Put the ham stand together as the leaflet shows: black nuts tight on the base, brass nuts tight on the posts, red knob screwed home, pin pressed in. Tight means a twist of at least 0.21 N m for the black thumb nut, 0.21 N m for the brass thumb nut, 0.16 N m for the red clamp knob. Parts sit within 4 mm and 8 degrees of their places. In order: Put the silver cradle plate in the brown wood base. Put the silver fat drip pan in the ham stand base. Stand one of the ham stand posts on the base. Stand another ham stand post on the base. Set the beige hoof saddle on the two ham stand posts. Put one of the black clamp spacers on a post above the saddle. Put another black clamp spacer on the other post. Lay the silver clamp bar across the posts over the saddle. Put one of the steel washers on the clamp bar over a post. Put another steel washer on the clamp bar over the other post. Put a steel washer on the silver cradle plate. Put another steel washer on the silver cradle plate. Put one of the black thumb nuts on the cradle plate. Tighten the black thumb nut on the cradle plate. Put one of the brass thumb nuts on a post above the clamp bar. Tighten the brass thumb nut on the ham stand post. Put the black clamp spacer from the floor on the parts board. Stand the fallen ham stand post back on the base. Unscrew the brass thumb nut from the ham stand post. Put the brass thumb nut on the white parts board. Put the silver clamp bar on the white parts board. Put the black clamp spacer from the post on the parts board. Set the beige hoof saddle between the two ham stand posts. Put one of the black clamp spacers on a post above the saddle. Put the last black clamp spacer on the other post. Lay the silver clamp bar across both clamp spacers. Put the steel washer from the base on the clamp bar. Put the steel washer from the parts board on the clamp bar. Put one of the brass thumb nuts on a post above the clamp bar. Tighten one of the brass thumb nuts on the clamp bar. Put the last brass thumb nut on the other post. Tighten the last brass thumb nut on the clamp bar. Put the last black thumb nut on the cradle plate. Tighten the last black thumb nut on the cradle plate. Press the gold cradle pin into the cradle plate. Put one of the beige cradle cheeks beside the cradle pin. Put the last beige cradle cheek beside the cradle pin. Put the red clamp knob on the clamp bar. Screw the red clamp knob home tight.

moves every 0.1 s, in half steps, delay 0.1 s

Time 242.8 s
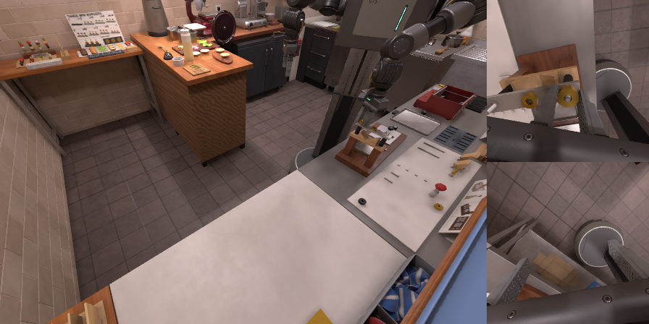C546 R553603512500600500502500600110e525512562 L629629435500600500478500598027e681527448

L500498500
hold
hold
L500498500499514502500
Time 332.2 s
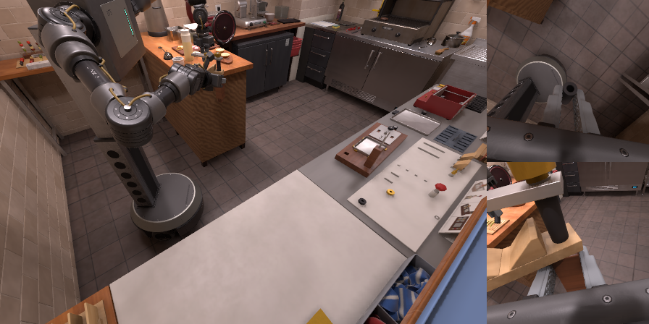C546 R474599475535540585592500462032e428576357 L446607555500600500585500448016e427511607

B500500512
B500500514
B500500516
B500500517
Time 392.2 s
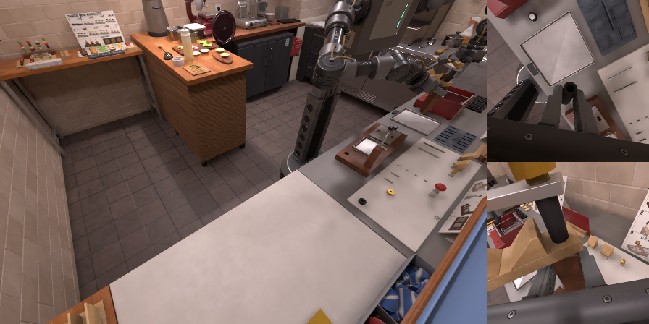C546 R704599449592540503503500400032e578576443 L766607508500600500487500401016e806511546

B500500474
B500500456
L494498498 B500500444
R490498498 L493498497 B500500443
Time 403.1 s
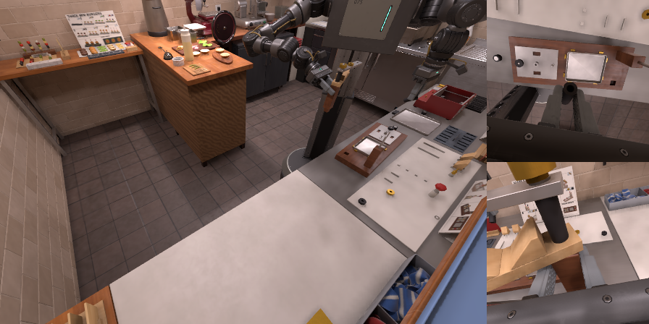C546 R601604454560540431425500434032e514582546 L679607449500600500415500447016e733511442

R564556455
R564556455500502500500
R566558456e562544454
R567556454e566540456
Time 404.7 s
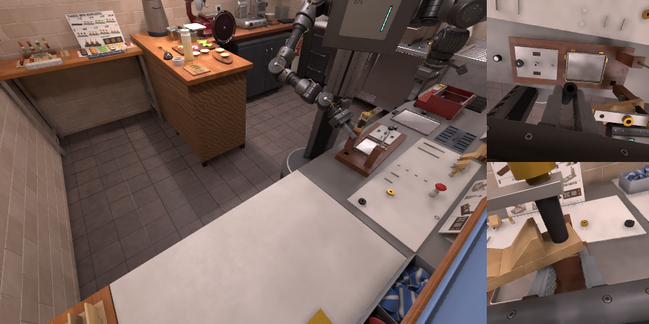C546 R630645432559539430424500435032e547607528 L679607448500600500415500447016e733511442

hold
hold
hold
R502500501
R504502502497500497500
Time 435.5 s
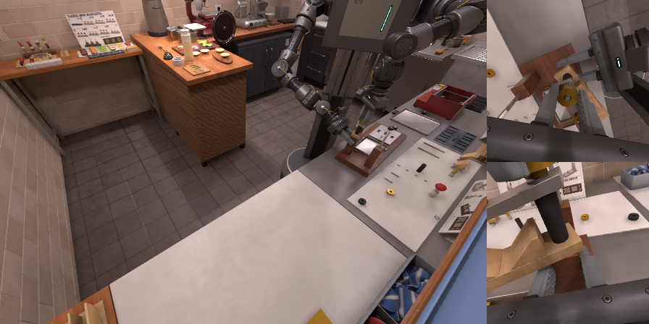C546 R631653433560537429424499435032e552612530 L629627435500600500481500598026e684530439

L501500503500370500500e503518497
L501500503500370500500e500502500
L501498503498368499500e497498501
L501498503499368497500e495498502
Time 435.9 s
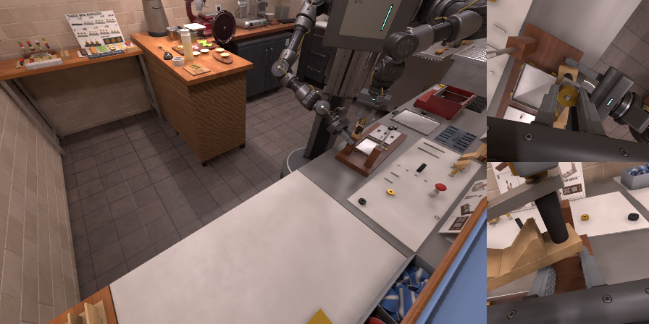C546 R631653433560536429424499435032e552611531 L629627435499600500412499548026e685534439

L499498502501370498500e497498501
L501498503501370498500e497498501
L501498503501370498500e495496502
L501498503501370498500e497496501
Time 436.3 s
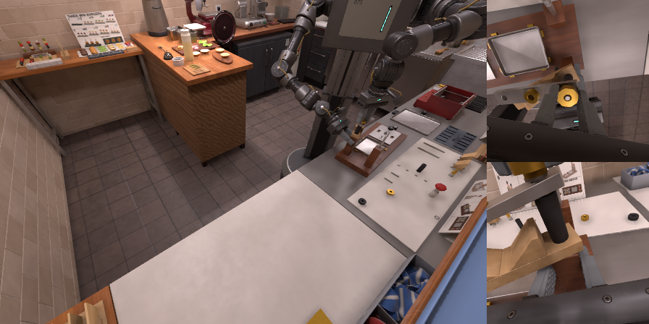C546 R631653433560536429424500435032e552612531 L629627435499600500407499463026e685534439

L501498503501370498500e495494502
L501498503501370498500e497500501
L499498502501368498500e498502499
L499498502500368500500e500502500
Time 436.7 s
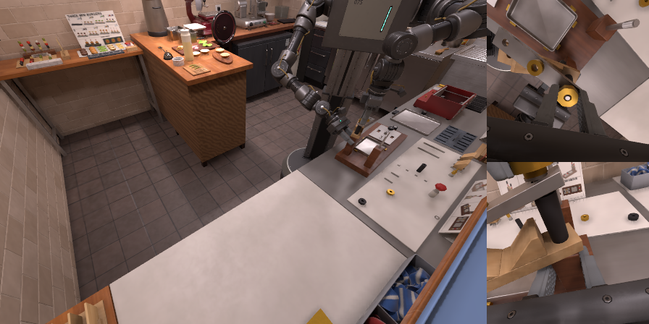C546 R631653433560536429424500435032e552612531 L629627435500600499468499405026e685533439

L499498502500368500500e500496500
L499500502500370500500e500502500
L499498502500368500500
L500500500500394500500
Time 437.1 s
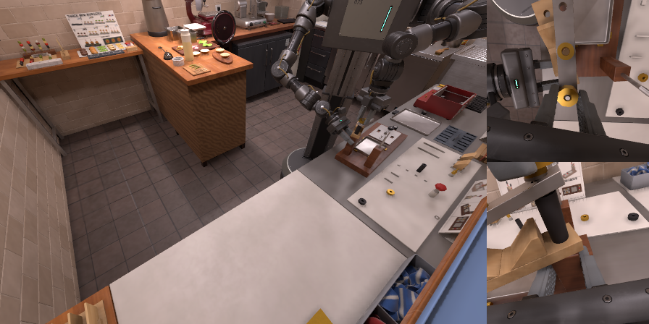C546 R631653433560536429424500435032e552612531 L629627435500600500553500415026e685533439

L500498500500442500500
hold
hold
hold
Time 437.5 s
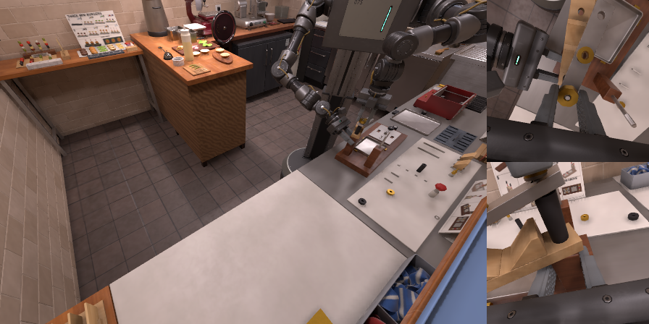C546 R631653432560536429424500435032e552612531 L629627435500600500580500440026e685537438

L499498502500500500515
L500498500500500500510
L502500501
hold
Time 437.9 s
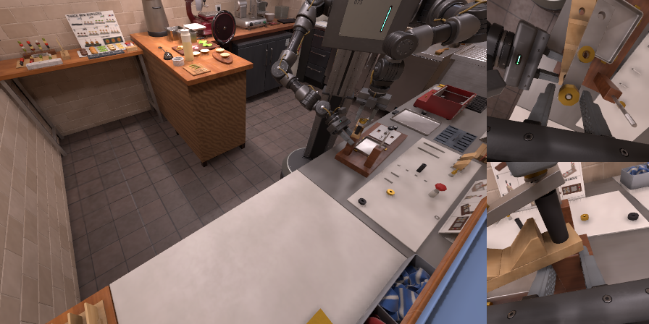C546 R631653432560537429424499435032e552612531 L629626435500600500580500440036e685536438

L502500501500526500500
L500500500500574500500e494478504
L500498500500612500500
L499498502500628500500
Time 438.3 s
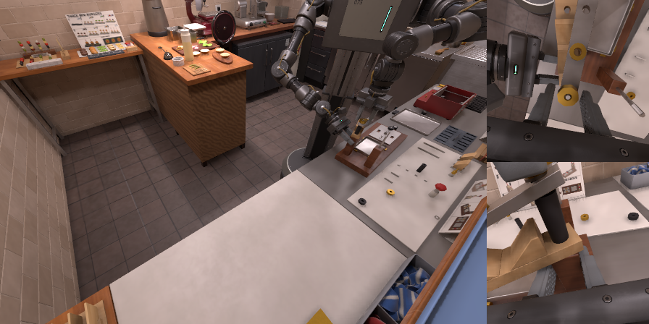C546 R631653432560537429424500435032e552612530 L629627435500600500567500426036e685535438

L501498503500628500500e491472505
L501500503500630500500
L500498500500632500500e488466508
L500500500500630500500
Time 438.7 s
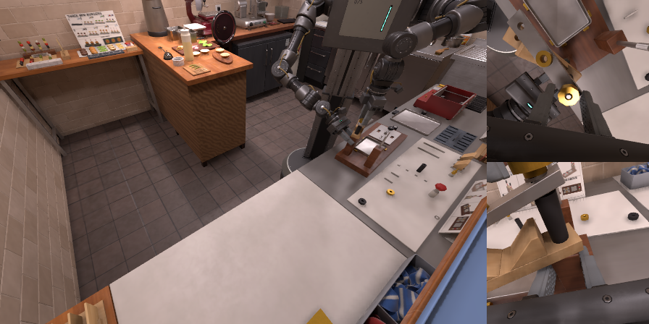C546 R631653432560537429424500435032e552611530 L629627435500600500476500403036e683529440

L500498500500630500500
L499500502500630500500e487468512
L499500502500630500500e491484507
L502500501500630500500
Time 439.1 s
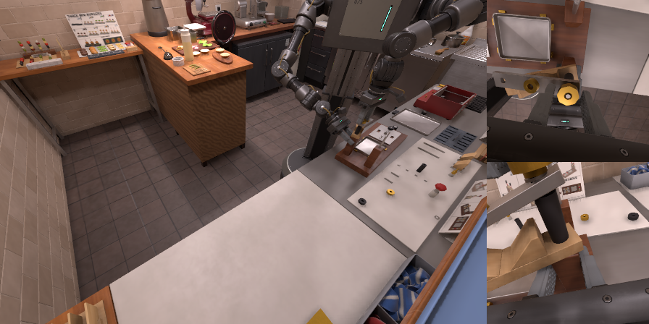C546 R631653432560537429424500435032e552612530 L629627435500600500410500457036e681524442

L502498501500628500500e503500499
L500498500500630500500e503500499
L499500502502630501500
L500500500502632501500e500500500
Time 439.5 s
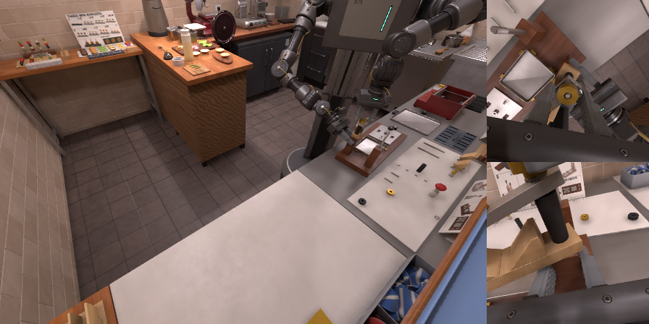C546 R631653432560537429424499435032e552612530 L629627435500600500409500541036e680523442

L500498500500630500500e500498500
L500500500500630500500e503502499
L500500500500630500500e503502499
L502500501500630500500e503502499
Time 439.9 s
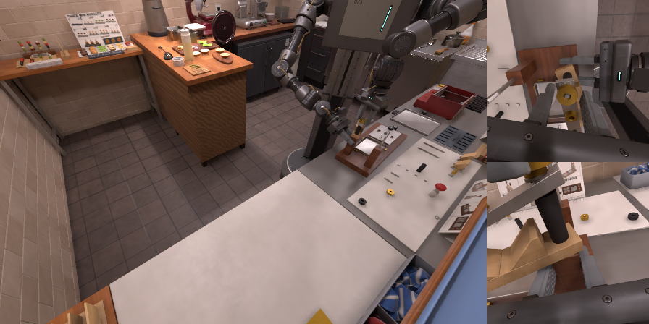C546 R631653432560537429424500435032e552612530 L629627435500600500474500597036e680522442

L500498500500630500500e503500499
L499498502500630500500e500498500
L499500502502632501500e500500500
L501500503502630501500
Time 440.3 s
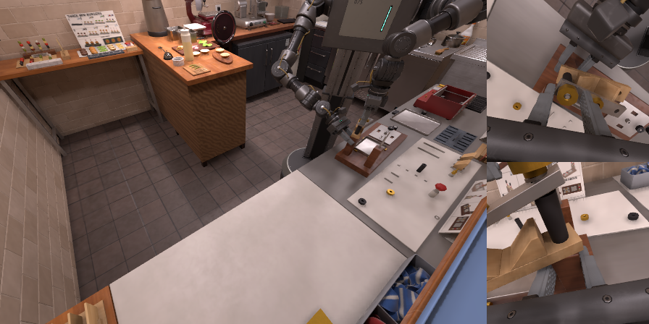C546 R631653432560537429424500435032e552612530 L629627435500600500558500582036e680523442

L500500500500604500463
L500498500500558500500
L499500502500518500500
hold
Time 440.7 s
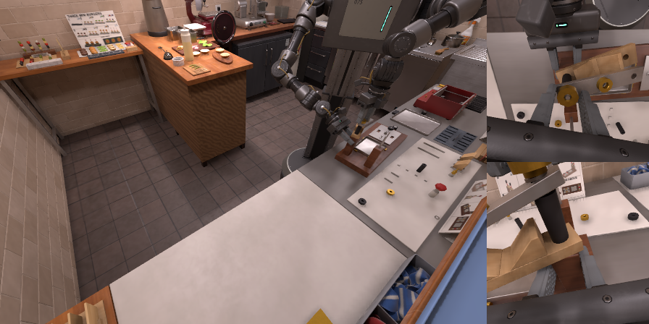C546 R631653432560537429424500435032e552612530 L629627435500600500593500536027e679520443

L502500501
hold
L502500501500474500500
L500500500500426500500
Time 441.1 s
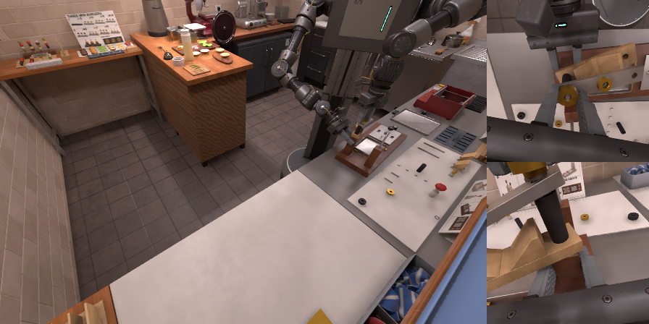C546 R631653432560537429424499435032e552612530 L629627435500600500593500537026e679520443

L500500500500388500500
L500500500500372500500
L502500501500370500500
L502500501498370499500
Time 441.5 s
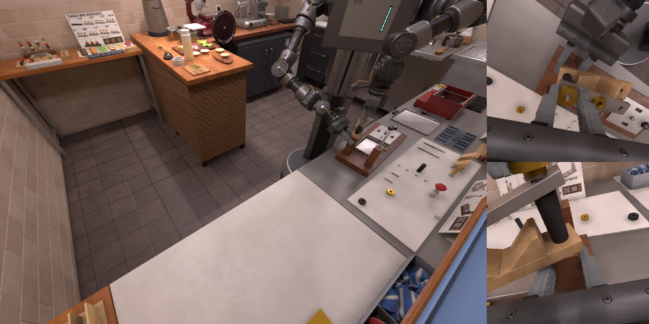C546 R631653432560537429424499435032e552612530 L629627435500600500544500590026e681525441

L501500503498370499500
L501500503500368500500
L500500500500368500500e509522495
L500500500500370500500
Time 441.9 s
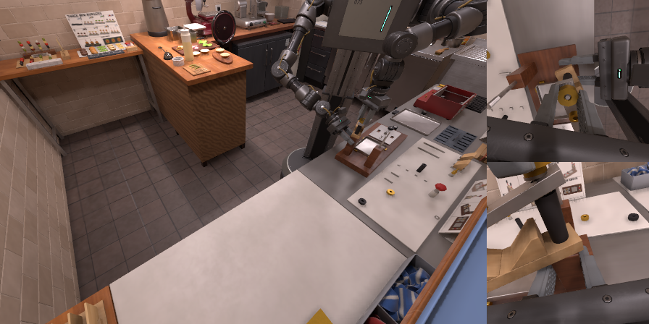C546 R631653433560536429424499435032e552612531 L629627435500600500459500591026e684531439

L500500500501370498500e501510498
L501500503501370498500e501508498
L501500503501370498500e497494501
L501500503499370497500e495494502
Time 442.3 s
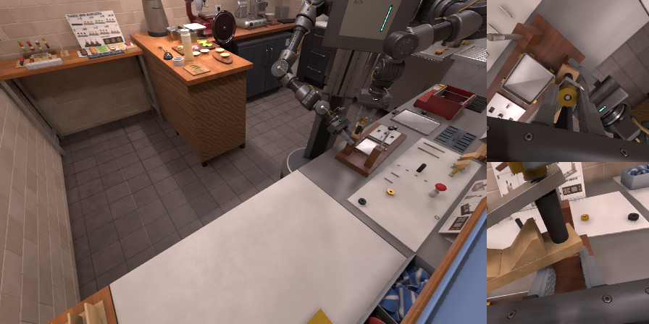C546 R631653433560536429424499435032e552612531 L629626435499600500404499527026e685534439

L501500503499370497500e495494502
L501500503501368498500e497498501
L501500503501368498500e497498501
L501500503501368498500e497504501
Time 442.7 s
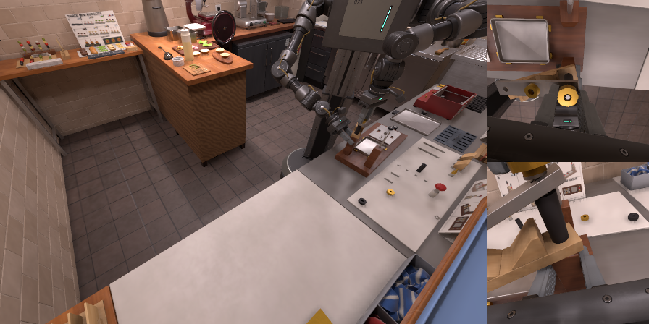C546 R631653433560536429424499435032e552612531 L629626435500600500418500443026e685533439

L499500502500370500500e500504500
L499500502500370500500e500502500
L499500502500368500500e500498500
L499500502500368500500e497494501
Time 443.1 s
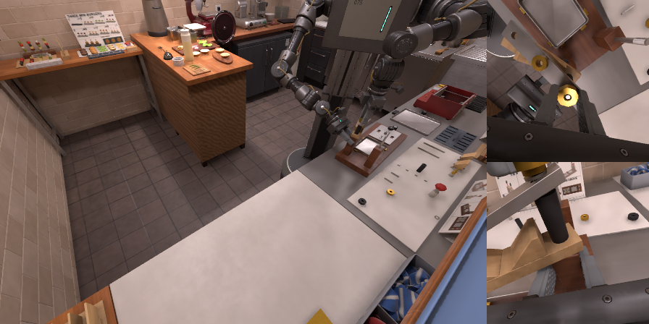C546 R631653433560536429424500435032e552612531 L629626435500600500491500400026e685533439

L499500502500368500500
L500500500500370500500e506514496
L500500500500396500500
L500500500500442500500
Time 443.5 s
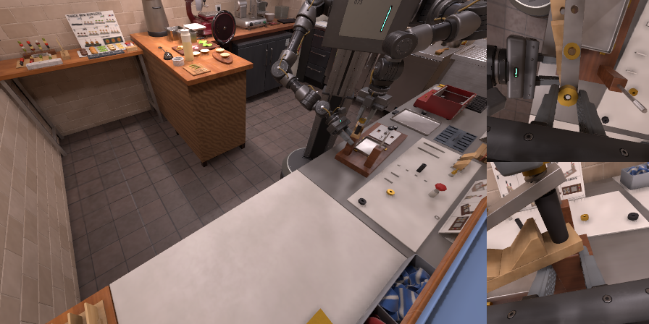C546 R631653432560536429424500435032e552612531 L629626435500600500570500429026e685534439

hold
hold
hold
L500496500
L500494500
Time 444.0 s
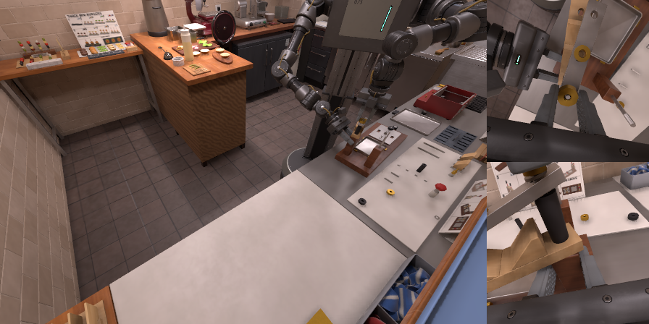C546 R631653432560536429424500435032e552612531 L629626435500600500580500440026e685535439

L500492500
hold
hold
hold
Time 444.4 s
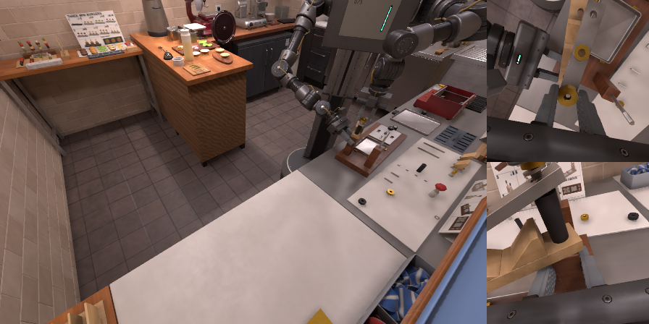C546 R631653432560537429424500435032e552612530 L629625435500600500580500440026e685535438

L499480502e501472503
L504464500500502500500e505452504
L523450486500514500500e522446500
L547454470500532500500e548452494
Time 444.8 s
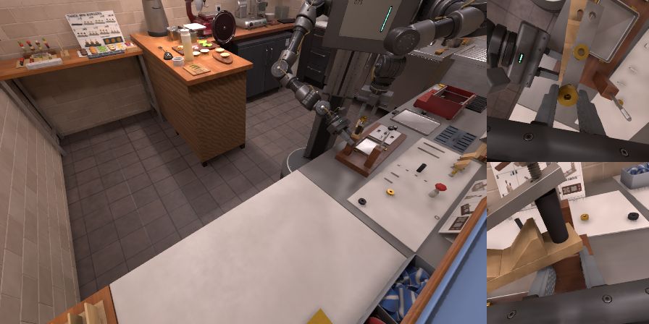C546 R631653432560537429424500435032e552612530 L629622435500600500580500440026e685531439

L574474451500550500500
L593500437500562500500
L601526429500568500500
L600546431500568500500
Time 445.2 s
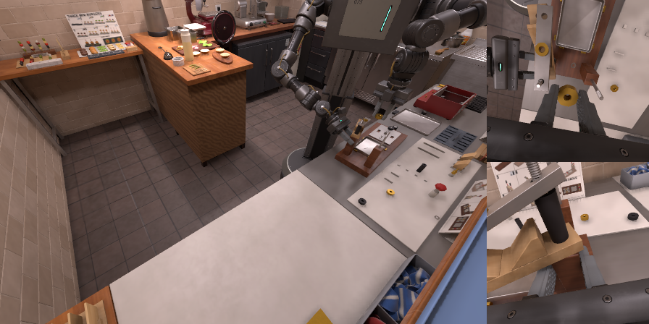C546 R631653433560537429424499435032e552612530 L641617427500600500559500419026e697524437

L593568437500566500500
L587584441500560500500
L582598443498558499500
L579604446498556499500e534566492
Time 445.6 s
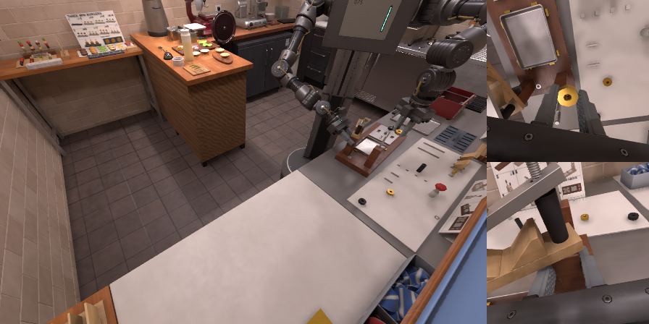C546 R631653432560537429424499435032e552612530 L660629414500600501519501402026e709530435

L578606448498554499500e532584496
L577606450498552499500e530588501
L575608449499552502500e520590504
L573606448499552502500e508592508
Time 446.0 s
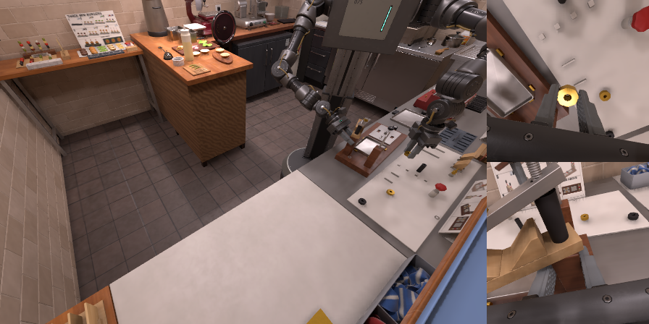C546 R631653432560537429424500435032e552612530 L675650403500600500483500402026e715545434

L564598455497546501500e502590512
L552586463498538499500e485582515
L533568479498524499500
L515548491498512499500
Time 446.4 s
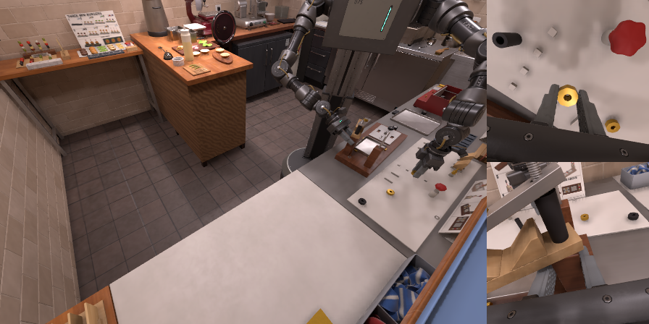C546 R631653432560537429424500435032e552612530 L688669394500600500453500412026e715562436

L501524498
hold
hold
hold
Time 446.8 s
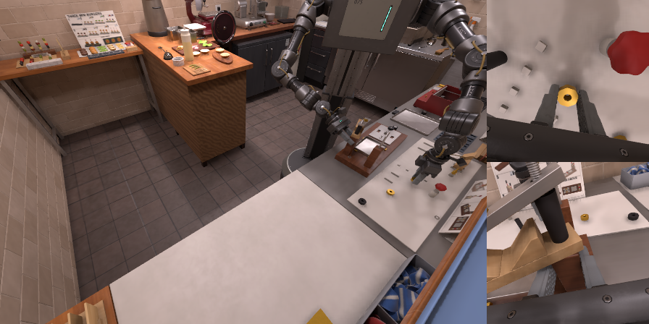C546 R631653432560537429424500435032e552612530 L690675393500600500449500414026e712568438

L499502502
L500506500500502500500
L498510499
L498512499499502502500
L498510499
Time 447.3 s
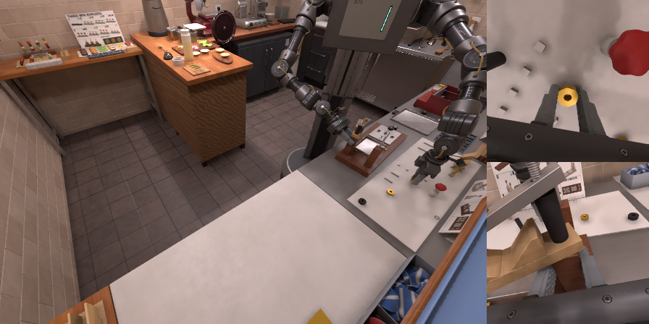C546 R631653432560537429424499435032e552612530 L690677393500600500448500415026e711569438

L502510501
L502508501
L501510503
L500498500
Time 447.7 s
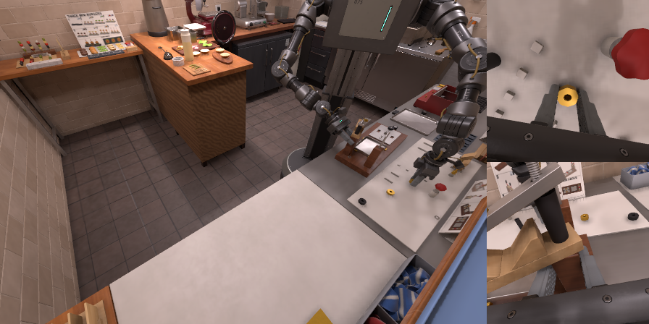C546 R631653432560537429424499435032e552612530 L690679393499600499448499415026e711570439

hold
L500498500
hold
hold
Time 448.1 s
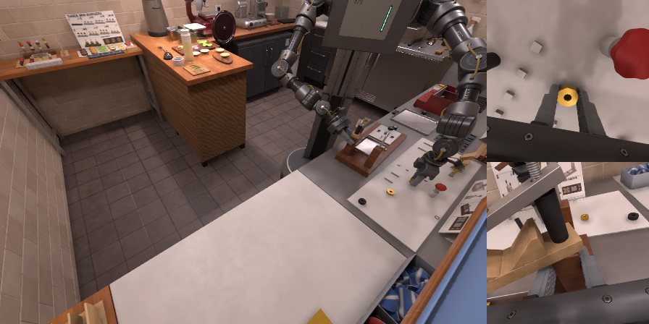C546 R631653432560537429424500435032e552612530 L690679392499600499448499415026e711570439

hold
L500500500500500500516
hold
hold
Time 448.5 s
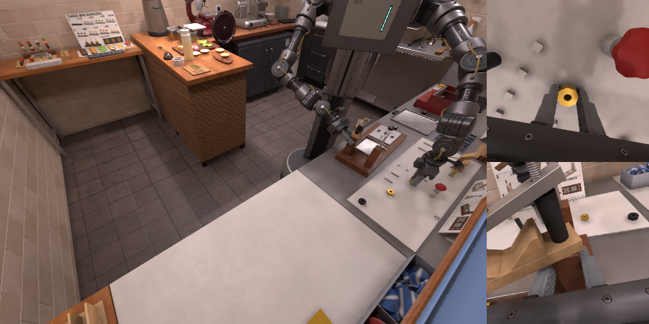C546 R631653432560537429424500435032e552612530 L690678393499600499448499415026e711570439

hold
L501496503
L499480502
L498460504500502500500
